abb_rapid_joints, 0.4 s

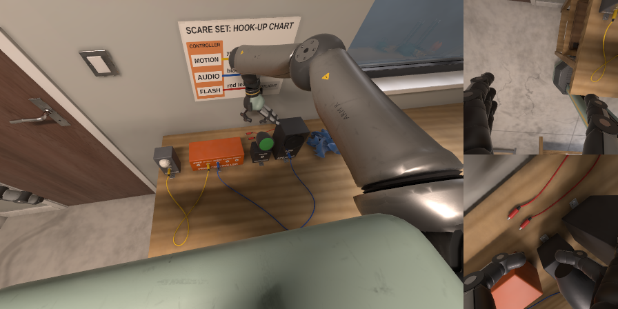R joints 102 4 -140 46 -75 40 -109, 652 -217 139, -15 -18 -97, -52 -82 23, 38, tips 0 -29 129, 23 102 129, 0 27 131, -23 114 116. L joints 23 129 -14 129 -75 36 -149, 306 474 334, 0 -1 -100, 0 -100 1, 126, tips 0 76 145, 23 -74 147, 0 -74 147, -23 -74 147. Torso joints 749. Base. Head -10 55. Camera 123 -2 665, 56 -10 -82, -17 -99 1
T_ROB_R: MoveAbsJ [101.8,3.5,-140.0,46.3,-75.2,40.0,-108.8], vmax, fine, tool0;
T_ROB_R: g_MoveTo 37.7;
T_ROB_R: Set_thumb [0.0,-28.9,129.0];
T_ROB_R: Set_index [23.0,102.4,129.1];
T_ROB_R: Set_middle [0.0,26.6,130.5];
T_ROB_R: Set_ring [-23.0,114.0,116.3];
T_ROB_L: MoveAbsJ [22.9,129.4,-13.6,129.2,-75.4,35.9,-148.9], vmax, fine, tool0;
T_ROB_L: g_MoveTo 126.1;
T_ROB_L: Set_thumb [0.0,75.7,144.9];
T_ROB_L: Set_index [23.0,-74.1,146.5];
T_ROB_L: Set_middle [0.0,-74.1,146.5];
T_ROB_L: Set_ring [-23.0,-74.1,146.5];
Set_torso [748.7];
Set_base [0.0,0.0,0.0];
Set_head [-9.9,55.1];

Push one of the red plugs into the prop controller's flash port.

T_ROB_R: MoveAbsJ [102.6,3.7,-139.4,47.0,-74.6,40.2,-108.2], vmax, fine, tool0;
T_ROB_R: g_MoveTo 38.2;
T_ROB_R: Set_thumb [0.0,-28.8,129.1];
T_ROB_R: Set_index [23.0,102.5,129.1];
T_ROB_R: Set_middle [0.0,27.2,130.4];
T_ROB_R: Set_ring [-23.0,100.8,131.0];
T_ROB_L: MoveAbsJ [23.6,129.5,-14.3,129.1,-75.5,36.0,-149.5], vmax, fine, tool0;
Set_torso [747.6];
Set_base [-0.2,-0.5,-0.3];
